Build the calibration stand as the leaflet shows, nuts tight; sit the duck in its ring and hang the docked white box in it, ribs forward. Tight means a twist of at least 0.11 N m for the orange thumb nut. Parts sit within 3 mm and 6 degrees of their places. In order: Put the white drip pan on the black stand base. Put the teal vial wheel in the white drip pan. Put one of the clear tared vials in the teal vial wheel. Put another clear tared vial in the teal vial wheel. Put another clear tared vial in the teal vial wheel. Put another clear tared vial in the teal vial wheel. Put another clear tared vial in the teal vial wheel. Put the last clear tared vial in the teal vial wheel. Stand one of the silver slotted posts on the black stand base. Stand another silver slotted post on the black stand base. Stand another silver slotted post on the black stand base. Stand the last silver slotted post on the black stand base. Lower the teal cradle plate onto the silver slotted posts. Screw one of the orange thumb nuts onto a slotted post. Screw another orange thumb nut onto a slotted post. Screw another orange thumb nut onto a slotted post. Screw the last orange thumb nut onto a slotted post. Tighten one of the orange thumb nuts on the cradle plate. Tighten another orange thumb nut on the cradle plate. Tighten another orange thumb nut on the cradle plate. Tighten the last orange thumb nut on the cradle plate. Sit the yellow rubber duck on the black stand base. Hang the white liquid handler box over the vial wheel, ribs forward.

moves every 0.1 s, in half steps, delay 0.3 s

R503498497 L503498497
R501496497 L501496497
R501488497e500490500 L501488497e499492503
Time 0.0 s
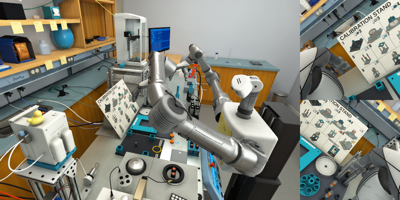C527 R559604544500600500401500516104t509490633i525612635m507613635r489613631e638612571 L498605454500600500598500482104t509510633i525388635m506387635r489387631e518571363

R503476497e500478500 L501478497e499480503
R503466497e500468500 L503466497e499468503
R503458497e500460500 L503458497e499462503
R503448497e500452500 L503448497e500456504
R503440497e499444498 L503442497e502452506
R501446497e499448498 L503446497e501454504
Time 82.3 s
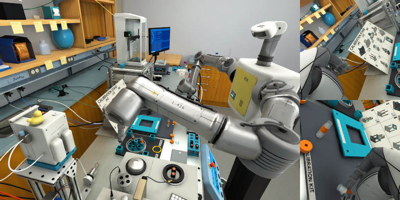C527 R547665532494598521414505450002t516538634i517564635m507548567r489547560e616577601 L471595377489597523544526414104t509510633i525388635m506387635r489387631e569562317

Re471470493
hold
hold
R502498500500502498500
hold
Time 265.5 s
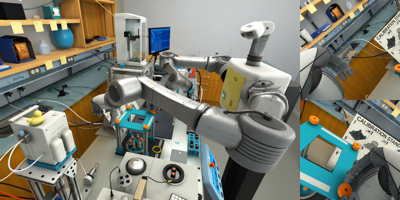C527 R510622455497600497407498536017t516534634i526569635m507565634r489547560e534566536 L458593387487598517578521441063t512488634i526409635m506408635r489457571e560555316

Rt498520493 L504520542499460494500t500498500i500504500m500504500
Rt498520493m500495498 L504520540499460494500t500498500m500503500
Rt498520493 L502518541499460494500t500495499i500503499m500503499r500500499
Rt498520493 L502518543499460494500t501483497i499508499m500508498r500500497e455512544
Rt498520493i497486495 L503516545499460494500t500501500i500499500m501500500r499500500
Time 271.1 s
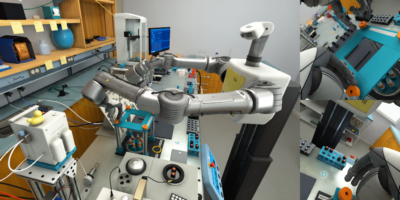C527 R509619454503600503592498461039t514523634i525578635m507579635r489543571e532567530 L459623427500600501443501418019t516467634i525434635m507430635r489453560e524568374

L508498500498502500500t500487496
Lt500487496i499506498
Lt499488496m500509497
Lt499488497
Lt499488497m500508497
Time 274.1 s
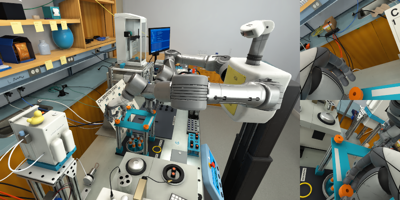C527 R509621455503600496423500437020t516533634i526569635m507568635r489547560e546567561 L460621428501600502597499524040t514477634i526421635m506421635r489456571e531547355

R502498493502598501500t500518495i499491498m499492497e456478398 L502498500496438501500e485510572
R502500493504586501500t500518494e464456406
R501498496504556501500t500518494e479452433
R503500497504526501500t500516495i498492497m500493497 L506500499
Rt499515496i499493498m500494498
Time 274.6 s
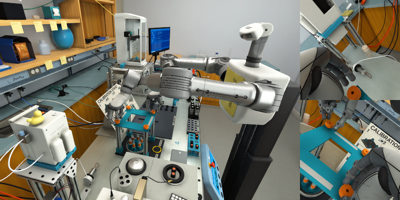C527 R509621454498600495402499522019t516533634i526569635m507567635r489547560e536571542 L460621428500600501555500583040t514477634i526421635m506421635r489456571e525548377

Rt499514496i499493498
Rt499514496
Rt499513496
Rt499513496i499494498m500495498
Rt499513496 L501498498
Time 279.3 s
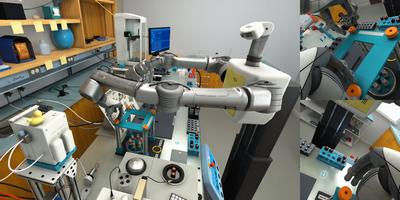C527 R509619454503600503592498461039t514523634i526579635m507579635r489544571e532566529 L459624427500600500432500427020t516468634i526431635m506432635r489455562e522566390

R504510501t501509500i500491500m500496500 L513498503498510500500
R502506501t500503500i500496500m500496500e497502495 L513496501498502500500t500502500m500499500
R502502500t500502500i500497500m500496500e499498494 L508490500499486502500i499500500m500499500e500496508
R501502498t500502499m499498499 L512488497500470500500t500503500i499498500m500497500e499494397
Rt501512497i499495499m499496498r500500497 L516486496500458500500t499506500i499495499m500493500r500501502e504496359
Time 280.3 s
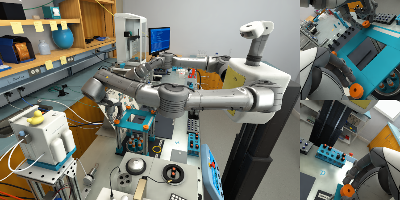C527 R509622453503600503589499454020t516533633i526569635m506571634r489544569e533566530 L459622427500600498459498409037t514476634i525422635m506423635r489456566e524563375

R503498505498586500500t501521492i498488496m500490496r500501497 L507496502505408503500m501499500
R503500503498576500500t501523492i498488496m500489496r500501497e529470557 L505496503503420503500
R502500501498572500500t501523492r500501497 L504498501503424503500
R502500501499570502500t501522492 L505498503502428501500e507466504
R502500501499568502500t501522492m499490496r500501498 L507498504502430501500e500520490
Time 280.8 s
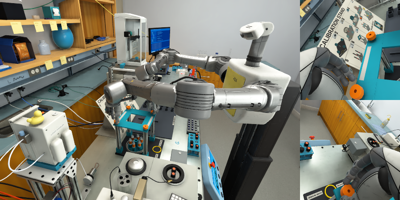C527 R509621454505600501534499406019t516534633i526568635m507570635r489544564e539563549 L459621427501600499548498412040t514477634i525421636m507421635r489456571e534549350

R502500501499570502500t501521493i498489497e519478526 L505500503500426502500
R504500501498576500500t500520493r500501499e515516525 L500500500500418502500e484536510
R506502500498582500500t500520493i498490496 L501498504500412502500
R506502500499592502500t500519494i499491497m500491497 L503498503499402502500
R504500501499600502500t500518494 L503496505499392502500e465500583
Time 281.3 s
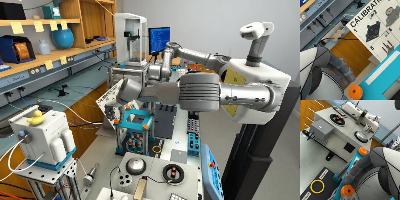C527 R509621454504600498473500404019t516534633i525568635m506570635r489546560e546552559 L460621427501600500591499460040t514477634i525421636m507421635r489456571e536543348

R502498500499606502500t500519494 L503496503498386500500
R501498498500608502500t499518494 L502496501496388501500
R503500495500608502500t499518494e453520411 L504496501496398499500e471506606
R503500495502606501500t499517494i498492497 L506498499496418499500
R503500497504594501500t499517495i498493498e459502403 L506498500498450499500
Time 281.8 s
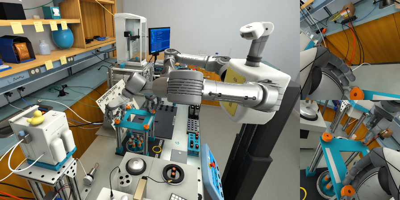C527 R509621455501600495410499457018t516534633i526567635m506570635r489546560e544564558 L459621427500600502588499548040t514477634i525421636m507421635r489456571e530546362

R503498497504578501500t499517495e470474415
R503498497504548501500t499518494i499492498 L504496501498496500500
Rt499518494 L504496499
Rt498514495i499494498m500493497
Rt498515495m500492497
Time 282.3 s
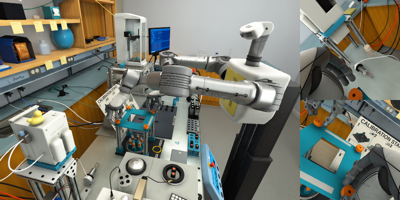C527 R509621454497600496406499535019t516534633i525567635m506570635r489546560e534565537 L460621427500600501554499584040t514477634i525421636m507421635r489456571e525547378

Rt497509497i499496499m500495498
Rt497510497
Rt498510497 Lt500499500i500502500m500501500
R502500500500504500500t499504499i500498499m500498499e500488498 L504504499t501495500i500505500m500504500
R502500500500510500500t500501500i500500499m500499500e498484490 L506510500t501492500i500506500m500508500
R502498501500510500500t500499500i500501500m500501500e499478488 L506510500t501495500i500506500m500505500
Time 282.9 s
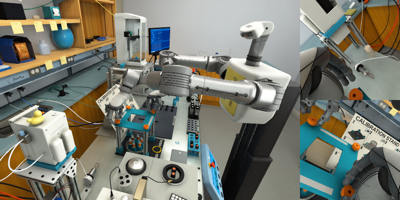C527 R509622454497600497408498539019t516533633i526567635m506570635r489546560e533564533 L460621427500600500554500584040t514477634i525421636m507421635r489456571e525547378

R502496501500504500500e500478494 L504504501t500501500i500506500m500505500
R502490501500478500500i500501501m500501500e508476523 L502504501t500499500i500501500m500501500
R502482501498448500500t500498500i500502500m500502500e518482553 L502500501500502500500t501489497i500504498m499505498r500500499
R503484503498416500500t499494500i500507500m500506500r500499502e529508592 L502500501500520500500t502478494i499509497m499509497r500500497
R503492503498392500500t499492500i500508500m500506500r500499506e542516609 L502500501500544500500t503473490i498513495m499512495
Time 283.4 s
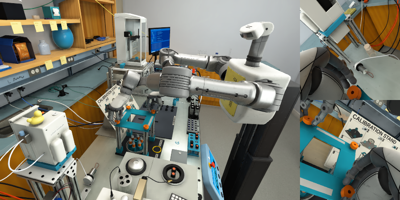C527 R509622454497600498410498543022t515531634i526568635m506572635r489546560e533559531 L460623427500600500554500584027t515472634i525429636m507428635r489456571e525548378

R501498504498378500500i500507500r500497507e551512613 L502498500500568500500t502476492i498514496r500500497
R500498502498374500500r500498507 L503498497500586500500t502476492r500500497
R500496500498384500500r500499505 L502498493502590500500t502476491r500500497
R501496498496396499500t500499501m500500501e527454532 L502500493502584501500t501478492m500509497r500499497e525504426
R500496498496404499500 L502500493502578501500t501481493i498512496m500508497r500499497
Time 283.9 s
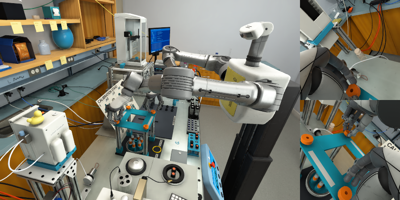C527 R509620454500600497405499470037t514524634i526577635m506578635r489544566e541558552 L460624428500600500575500566019t516466633i525431635m506432634r489456568e527547371

R498496500496414499500r500500501 L503498495502572500500t501483494i498511496m500507497r500499497
R496494501498422500500e491486480 L501498498502568500500t500484495i499511497r500499497
R498496499498422500500e477562483 L501498498502566500500t500483495i499510497m500506498
R501498498500406498500e464614470 L502498500502576500500t500482495r500499499
R502498500500392498500 L500500500502586500500t500482495
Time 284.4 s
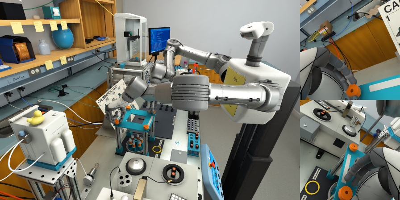C527 R509620454504600498465500406040t514522634i526578635m506578636r489543571e547546558 L460624427500600499600500500019t516467633i525431635m506432634r489455562e532547353

R503498497500392498500 L499500496502584500500t500483495
R503496495500402498500 L499498494502578500500t500485495i498509497
R505498495501410498500 L500498498502574500500t500486495m500505498e486550503
R503498497501416498500 L500500502500580500500t500486496i499508498e479594505
R501498498501422498500e473496410 L502500500502588500500t500485495i499509497
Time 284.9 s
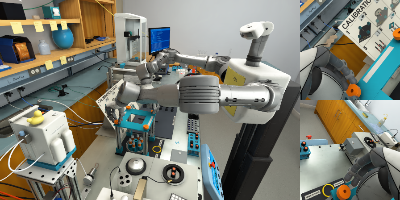C527 R508619454503600500545499411040t514523634i526578635m506578636r489543571e539564549 L460624427501600499578499437019t516467634i526431635m506432634r489454560e536544347

R502498500502446500500 L504500499501596498500t500481494i499511497m500507498
L504498501501600498500t500482494i498511497
L505498505500602498500t500482494m500507497
L506500507500600498500t500483495
L506500507498590499500t499484495e463510664
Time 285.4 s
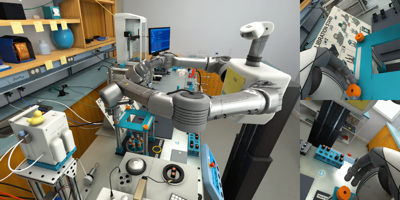C527 R509619453503600502591498459040t514523634i526578635m506578636r489543571e533566530 L459624426500600500515500401019t516466633i526431635m506432634r489454560e531560351

R504498499 L505500505498576499500t499484495e473498672
L507498502498548499500t499484495i498510497m500506498
L513500501498520499500t499484495
Lt499485495m501505498
R501496498500500500500 Lt499485495i499510497
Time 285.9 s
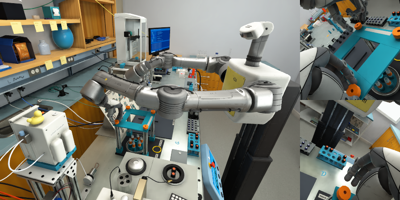C527 R509619454503600503592498461040t514523634i526578635m506578636r489543571e532565529 L459624427499600501439500421019t516467634i526431635m506432634r489454560e523566382

R502498500 Lt499485495
Lt499484495m500506498
Lt499483495
R502500501t501503500i500499501m500497500 L506498500500502500500t499489497i499506498m500504499
R502506500t501506500i500495501m500494500 L508500500500508500500t500497500i500502500m500501500
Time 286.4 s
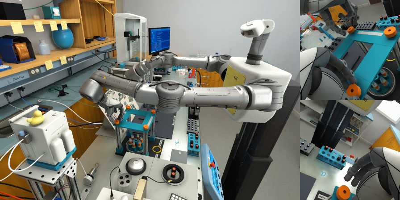C527 R509619453503600503592498461040t514523634i526578635m506578636r489543571e532565529 L459624427500600500432500427020t516467634i526431635m507432634r489454560e522566388

R502510501i500492500 L510500500500510500500t500501500i500499500m500499500
R503508503t501505500m500494500 L510498500
R503504503t501505500i500495500m500495500 L510496500499496502500t500501500i500499500m500499500
Rt500501500i500499500m500499500 L510488500499478502500t500501500m500499500
R503500497t501508498i499495499m500496498r500500499 L513484495500460500500t499503500i500497500m500496500
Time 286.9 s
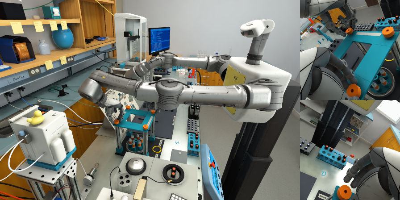C527 R509621454503600503592498461030t515528634i526574636m506573636r489543571e532566529 L459624427501600500429501430022t516468634i526430635m507431635r489454560e522565395

R503500497500514500500t501516495i499492497m500492496r500500497 L511484495502436500500t499507500i499493500m500492500r500502504
R504500501500538500500t501517494i499491497m500491496 L508492498502410501500t499507500r500503507e527494361
R505498503500564500500t501517495i498491497r500500497 L507496502502392501500m500496501r500502507e537482361
R505498505500588500500t501519494i498490497m500491497r500500497 L509496504502386501500m500498501r500501506
R503498505498596500500t501521493i498488496m500490496r500500497e532480587 L507496504502392501500
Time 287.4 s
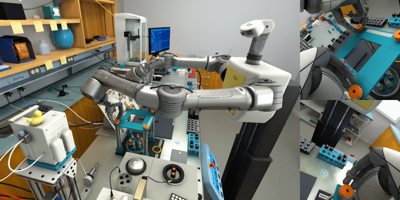C527 R509621454503600503591498458020t516532634i526569635m506569635r489543570e533566530 L459622427500600499449499414031t515472634i526426635m507426635r489454562e524565375

R503498505498590500500t501521493r500500497 L505496505505402503500r500500502
R503498505498582500500t501520494i498489497r500501497 L505498503505412503500
R504498501499580502500t501519494i498490497m499491497r500501497 L505498503502416501500r500500501e514452488
R502498501499578502500t501519494m499492497r500501497 L507498502502418501500
R504500501499576502500t501517495i499491498m499493498r500501498 L507498502503418503500e499490504
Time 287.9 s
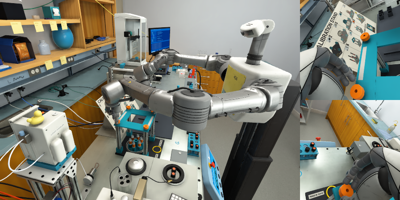C527 R509622454505600501542499409019t516533634i526568635m507568634r489543565e539562549 L459622427501600498539498408039t514477634i525422635m507422635r489457570e533555348

R506500500498578500500t501516495e518510531 L507500502503416503500
R508500498498582500500t500515496i499492498m500494498r500502499e514562532 L503500503500412502500
R506500499499590502500t500513496i498493498m500495498e504590517 L501500504500404500500
R504500499499598502500t500512497i498494498 L501500504498394500500
R503500497499606502500t500511497m500496498 L502496501499388502500
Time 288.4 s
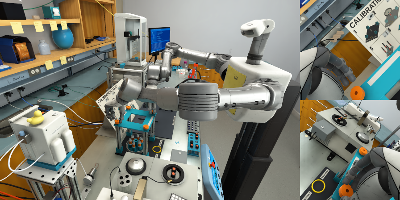C527 R509621454504600499475500403019t516533634i526568635m506568635r489545561e546555560 L460621427501600500591499458039t514477634i525422635m507421635r489457571e535548346

R503500495499608502500t500510497i499494498e466542440 L504498501498386500500e462506602
R503500495501608504500t500510497m500497499 L506498499498392500500
R503500495502608501500t500513496m500496498 L506498499496404501500
R503500495502600501500t500516495i499493497m500494498e456494400 L506500499496432499500
R503500495504588501500t500518495i499491498m500493498e461452403 L504498501498466499500
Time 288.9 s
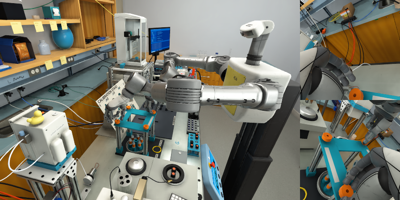C527 R509622454502600495410499457020t516532634i525568635m507568634r489547560e543571556 L459622427500600502588499548039t514477634i525422635m507421635r489457571e528551363

R501498498504564501500t501519494i499490497e471442427
R503498497504532501500t501521493i498489497m500492497
Rt500519494
Rt500517494i498490497m499493497
Rt500513496i499492497m499495498
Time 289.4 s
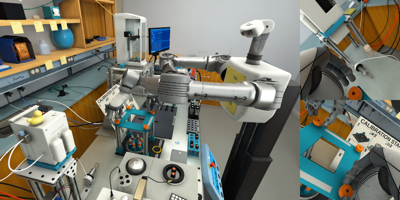C527 R509622454497600496406499535019t516533633i526568635m507568635r489547560e534567535 L459622427500600501554499584039t514477634i525422635m507421635r489457571e524552376

Rt499510497i500494498m500497499
Rt499510497 L504498499
R501500498t499512497
Rt499513497m500496499
Rt499513497i498493499m500495499
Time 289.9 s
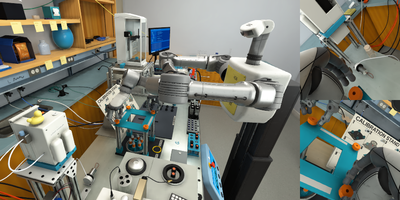C527 R509622454497600497408498539019t516532633i526568635m506568634r489547560e533566533 L460622427500600500554500584039t514477634i525422635m507421635r489457571e524553376

Rt500515496i498492498m500494498
Rt500516495i498491497
Rt500512497i499493498m500495498 L502500500t500499500i500502500m500502500
R502500500500506500500t500504499i500498500m500499500e497492495 L504504499t501495500i500505500m500505500
R502500500500512500500t500499500i500501500m500501500e496482491 L504508501t501492500m500505500
R504498499i500501500e498480490 L504508501t501496500i500505500m500505500
R504496499500498500500i500501500m500501500e500478502 Lt500497500i500505500m500505500
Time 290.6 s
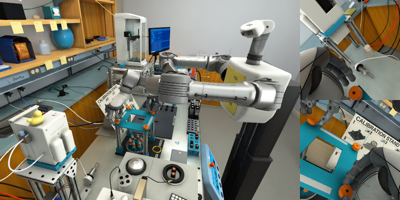C527 R509622454497600497408498539019t516532634i526568635m507567635r489547560e533566533 L460622427500600500554500584039t514477634i525422635m507422635r489457571e524553376

R502488501500472500500t500499500i500501500m500501500e508476531 L502500501t500497500i500505500m500505500
R502482501500442500500t500498500i500503500m500503500e518478562 L504500501500504500500
R503484503498410500500t499493500i500507500m500508500r500499503e533502597 L504500501500524500500t500496499i500502499m500502499
R505494503498388500500t499493500i500508500m500508500r500497506e545512614 L504500501500548500500t501486496i499506498m499507497r500499497e509492461
R503498505498378500500i500505500r500497507 L504500499500572502500t502477492i499511496m499510495r500500497
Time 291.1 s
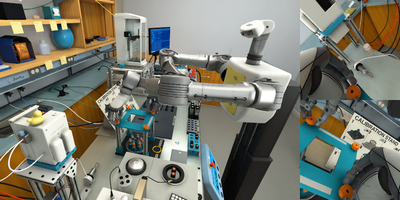C527 R509621454497600497407498537024t515530634i526570636m507570635r489547560e533560533 L460623427500600500554500584024t515470634i525431635m507430636r489457571e524554376

R501496504498378500500r500499506 L503498497500590502500t502478493r500500497
R500498502498386499500r500500505e538466563 L503498495502592500500t502479493i498512496m500510496r500500497e526496421
R502498500498394499500r500500503 L502498493502586500500t501479494r500500497
R500496500496404499500 L503498495502578500500t501480494i498511497m500509497r500500497
R496494501496414499500 L503498495502570501500t501481494m500508497r500499497
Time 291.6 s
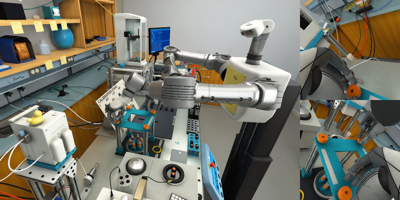C527 R509620454501600497415500447039t514523634i526578636m507578635r489544568e543559557 L460624428500600500587500550019t516467633i526432635m506433634r489457568e527552364

R494494500496422501500e486494479 L501498496502566501500t501483494i499510497m500507497r500499497e519498462
R498496499498418500500e474576478 L501498496502568500500t500487496i499507498m500505498r500499497
R502498500500402498500e464608462 L501498498502580500500t500489497
R502498501499390496500 L500500498502588500500t500489497m499504498r500499498
R503496497499394496500 L499498496502584500500t500488497m499504499e502472508
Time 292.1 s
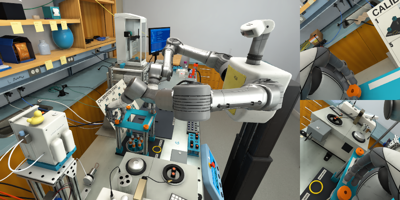C527 R509619454503600499482499402040t514523634i526579636m507578635r489544571e546547557 L460624427500600499599500485019t516467634i526432635m507433635r489455563e533551349

R503496495500402498500 L499498496502578500500t500488497r500498499
R501498498502410500500 L500498498500578500500t500486496m500505498e486550510
R502498500502416500500 L502498500500584500500t500487496m500505498
R501498498502430500500 L504500499501592498500t500488496m500504498
R501498498501460498500 L505500503501598498500t500488496
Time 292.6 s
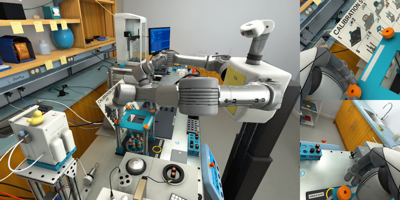C527 R509619454503600500564498423040t514523634i526579636m507578635r489544571e537564543 L460624427500600499565499424020t516468634i525432635m506433635r489454560e535545347

R502498501e493484473 L505500503500600498500t500487496i499508498m500505498
R503498505502498500500 L503500505500602498500t500485496i499509498m500507498
L503498505500598498500t500484495i498510497
L505500505500586498500t500484496
L507500502498566499500t500485496i498509497m500506498
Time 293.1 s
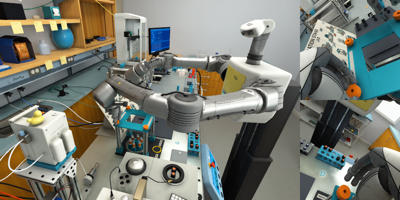C527 R509620453504600502592497461040t514523634i526579636m507578635r489544571e532565529 L459624426499600500490500401020t516467633i526432635m507433635r489453560e529563357

L511500501498536499500t500486496
R504498499 Lt499488496i499507498m500505498
Lt499489497m500504498
Lt499489497
R502502500t500502500i500497500m500498500 L508500498498502500500t499493498i500504499m500502499
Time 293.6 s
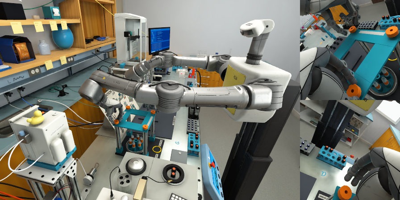C527 R509619454504600503592498461040t514523634i526579636m507578635r489544571e532564529 L459624427500600501432501426019t516467634i525432635m507433635r489453560e522565388

R503508503t501506500i500495500m500494500 L508500500498508500500t500499500i500501500m500501500
R505512505t501509500i500495500m500491500 L511500501498510500500t500501500i500499500m500500501
R505508503t501504500i500494500m500495500 L513498501
R504504499t500503500i500494500m500496500 L510492500500494502500t500501500i499499500m500499500
R503502497t500503500e496504493 L510486498500474502500m500498499e500482428
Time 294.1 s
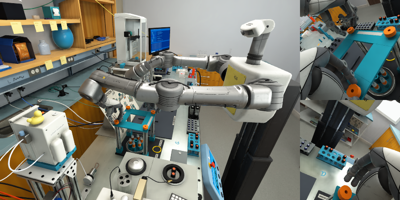C527 R509620454504600503592498461034t514525634i526576636m507576635r489544571e532564529 L459624427500600500430500428021t516468634i526431635m507432635r489453560e522565393

R503500497500502502500t500501500m500499500 L511484495500454500500t499504500i500496500m500496500e506476402
R504498499500520502500t501511497i499494498m500495498r500500498 L512486497500426500500t499508500i500492500m500491500r500502504e518474374
R504500501500546500500t502521493i498489496m499490496r500500497 L511490501502402501500t499506500m500492500r500501505e528472359
R505502503500574500500t502522493i498489496m499490496r500500497 L509496502502388501500i500496500r500501506e541462368
R503498505500592500500t502521493i498488496m500490496r500500497 L505492503504386501500m500498500r500501506e541438401
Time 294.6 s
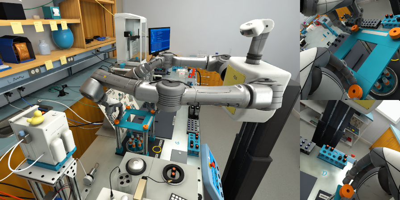C527 R509622454503600503592498461023t515531634i526569636m507570635r489544571e532564529 L459622427500600499441499419026t515471634i525429635m507430635r489453560e523562381

R504500507498592500500t501520494m500491497r500500497 L505496505504398501500e534432440
R503498505496580501500t501519494i498489497r500500497 L505496505503414503500r500502504
R503500503496572501500t501518494i498490497m500493497r500501497 L503498505503422503500
R502500501498566500500t501516495m500494497r500501497 L501498504503430503500e513410534
R502500501498560500500t500515496i499491498m500494498r500501497e520462532 L502498501502436501500e508426539
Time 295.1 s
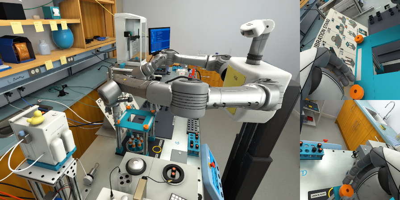C527 R509622454505600502552499415019t516533634i526568635m507567634r489544566e538562546 L460622427501600498527498404039t514477634i525421635m507422635r489455569e532548353

R502500501499556502500t500514496i499492498m500495498e517448518 L506498500500442502500e503478512
R502500500499556502500t500514496r500501498 L507500502500442502500e496532483
R503500497500562500500t500512497i499493498 L502500500500434502500e490558478
R505502497500568500500t500511497m500496499r499501499e510492514 L500498498502428501500
R506502500500572500500t500511497 L500500500500422502500
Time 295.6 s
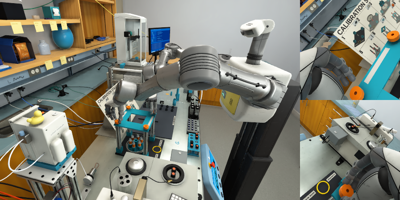C527 R509622454504600499498499400019t516532634i526568635m507568635r489545561e544552556 L460621428501600499577499436040t514477634i525421635m507422635r489457571e536530356

R506502500499584502500t500511497i499494498 L501498504500408502500
R504502501499598502500t500510497 L501498504498394500500e469502580
R502500500499606502500t500510498 L502498501498388500500
R501500498499608502500t500511497 L502498500496388499500e468502611
R501500496500608502500t500513496i498494498 L503500497498398499500
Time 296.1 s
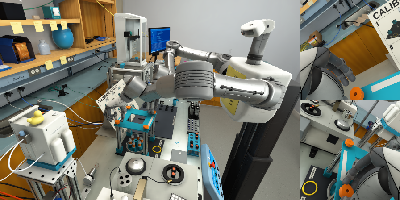C527 R509622454503600497440500420020t516532634i526568635m507568635r488546560e546553560 L460622427500600501600500498040t514477634i525421635m507422635r489457571e533538356

R503500495502606501500t500513496e455514402 L504498499498414499500
R503500495504596501500t500512497 L506500499496446499500
R505500495504580501500t500514496i499492498m499495498e469492411 L506498500496478499500
R503498497504552501500t500515496m499494498
Rt500515496 L504498499
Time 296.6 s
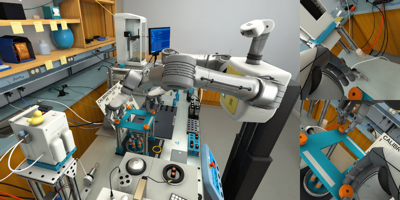C527 R509622454499600494400499501020t516532634i526568635m507568635r488546560e537563545 L459622428500600502562499578040t514477634i525421635m507422635r489457571e527540378

Rt500515496
Rt500514496m500495498
R502500501t500513496
Rt500512497i499493498
Rt499511497m500496499
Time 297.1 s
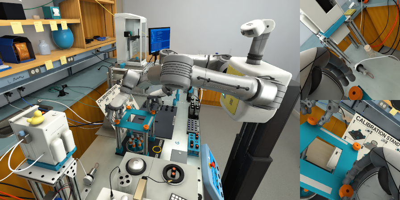C527 R509622454497600497408498539019t516532634i526568635m506567635r488546560e533562533 L460622427500600500555500584040t514477634i525421635m507422635r489457571e526540382

R502500500500504500500t500505498i499497499m500498499e499490496 L504502499t500497500i500504500m500503500
R502500500500510500500t500501500i499500500m499500500e498484490 L504508501t501493500i500507500m500507500
R502498500500510500500t500500499i500501500m500501500e498480492 L504510501t501491500i500505500
Rt500499500e500478492 L504506501t500497500i500505500m500505500
R502490501500484500500i500501500m500501500 L502500501t500497500i500505500m500504500
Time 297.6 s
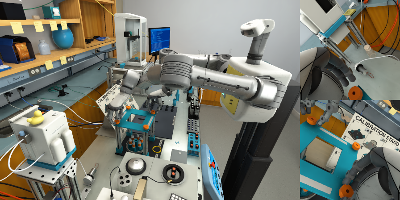C527 R509622454497600497409498540021t515531634i526568635m506567635r488546560e533561533 L460622427500600500555500584036t514475634i525424636m507423635r489457571e526540382

R502482501500454500500t500499500i500502500m500502500 L502500501t500498499i500502499m500502499
R503484503500422500500t499496500i500506500m500506500r500499501 L504500501500514500500t501486496i499506498m500506497r500499498
R501492504498396500500t499493500i500508500m500509500r500498505 L504498501500538500500t502476492i499510497m499510496r500500497e505494470
R501498504498382500500t499495500r501499506 L504498499500564500500t502474491i499512496m499512495r500500497
R502498501498376500500m501504500r501499506 L505498497502584500500t502475491i499513496r500500497e516490426
